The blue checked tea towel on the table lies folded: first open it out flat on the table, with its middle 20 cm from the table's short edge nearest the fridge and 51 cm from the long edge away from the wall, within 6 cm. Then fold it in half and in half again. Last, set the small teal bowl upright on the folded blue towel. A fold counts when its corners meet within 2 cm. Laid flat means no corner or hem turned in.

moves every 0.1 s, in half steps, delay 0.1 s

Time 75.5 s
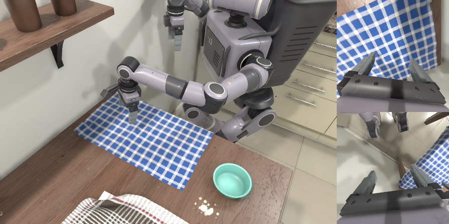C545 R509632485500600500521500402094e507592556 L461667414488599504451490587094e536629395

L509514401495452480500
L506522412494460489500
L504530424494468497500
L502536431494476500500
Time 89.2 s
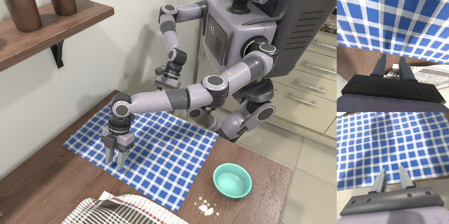C545 R494673426468577445414500550036e501618528 L456672360481593468586500449036e537622395

R518532490 L500534500
R514530492 L500532497500498500500
R507522496 L499524499
R504514499 L500514500
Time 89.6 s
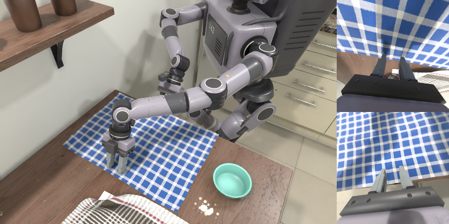C545 R497678424467577445414500551036e503621525 L455679360481593468587500450036e536625395

R501508499 L501508501
R500504500 L500502500
hold
hold
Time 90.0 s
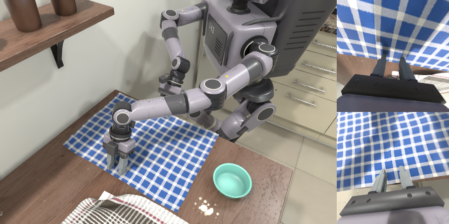C545 R498680424468577445414501551036e503622525 L455680360481593468587500450036e536626395

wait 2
R499502499 L500504500
R499504499 L500506500
R500506500 L500506500
R500508500 L500508500
hold
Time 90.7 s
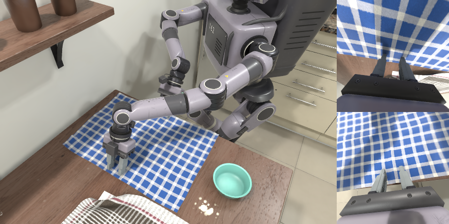C545 R497680424467576444414501551036e503623525 L455680360481593467587501450036e536626395

R500508500501500501500
hold
hold
R500506500501500499494 L500508500500500497494
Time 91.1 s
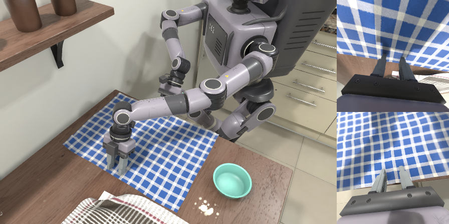C545 R497680424467576444414500551036e503623525 L455680360480593467587501450036e536626395

hold
hold
hold
R500506500501500501494
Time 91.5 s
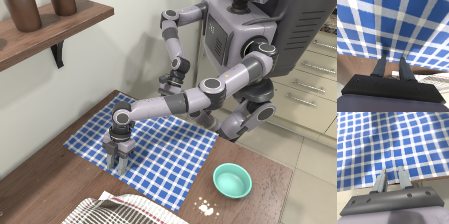C545 R498680424467576444414501551030e503623525 L455680360481593468587500450030e535626396

L503508500500500500494
R499508501503500500494
L501508499500500497494
R499506501501500499494 L501508499500500497500
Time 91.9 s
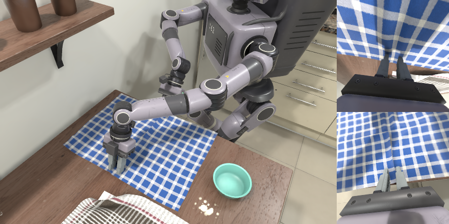C545 R498680424467576444414500551020e503623525 L455681361480592468586501450018e536626395

L501508499501500499494
R499506501501500501495
L501508499499500499496
R499508501501500499497
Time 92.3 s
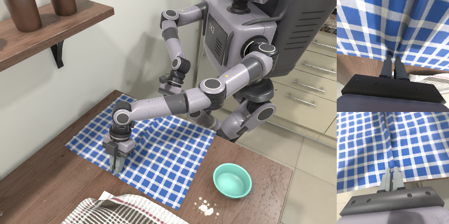C545 R498680424467576444414500551009e503623525 L455681361481593468586501450008e536626396

R500508500501500499500 L503510497500500500497
R500506500501500499497
L503508497500500497497
hold
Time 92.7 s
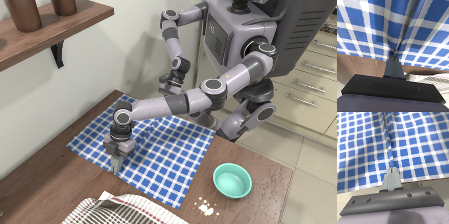C545 R498680424467576444414500551002e503623525 L455681361480592468586501450002e536626395

R500508500
L501510499500500500504
R500506500501500501504
L501508499
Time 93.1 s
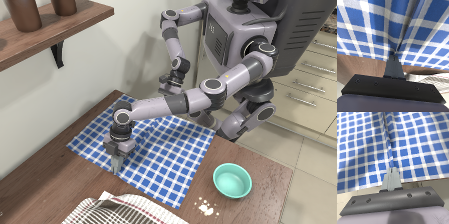C545 R498680424467576444414500551002e503623525 L455681361480592467586501449002e536626395

R500508500501500499500
hold
hold
hold
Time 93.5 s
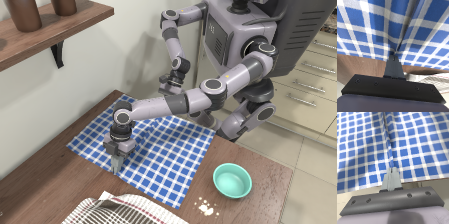C545 R498680424467576444414500551002e503623525 L455680361480592467586501449002e536626395

hold
L499502499500500500500
hold
hold
hold
L500502500500500500534
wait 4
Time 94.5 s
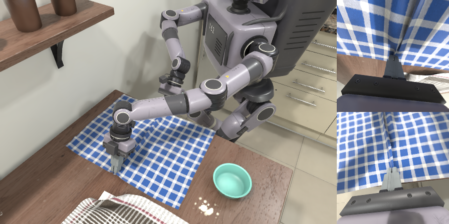C545 R498680424467576444414500551002e503623525 L455680361480592467586501449010e536626395

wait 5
L499504499
L500508497
L501510499503498500500
hold
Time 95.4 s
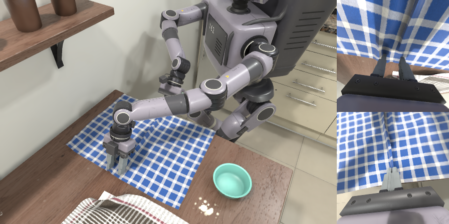C545 R498680424467576444414500551002e503623525 L455681361480592468586501449036e536626395

hold
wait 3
L501510499500500500494
hold
hold
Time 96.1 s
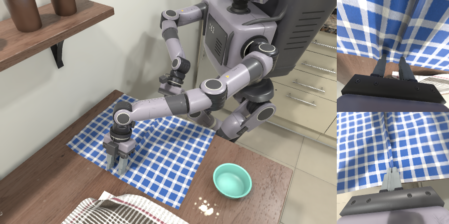C545 R498680424467576444414500551002e503623525 L455681361479593468587502450036e536626395

L501512499500500497500
L501512499500500497494
hold
L501512499500500500494
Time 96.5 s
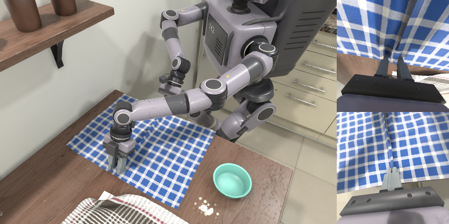C545 R498680424467576444414500551002e503623525 L455681361480593468586501450026e536626395

hold
L501512499501500499494
hold
L499512499501500499495
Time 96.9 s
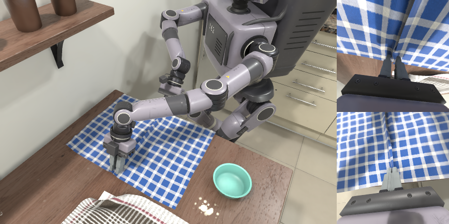C545 R498680424467576444414500551002e503623525 L455681361480593468587502450015e537626395

hold
L501512499499500499497
hold
L501512499501500499497
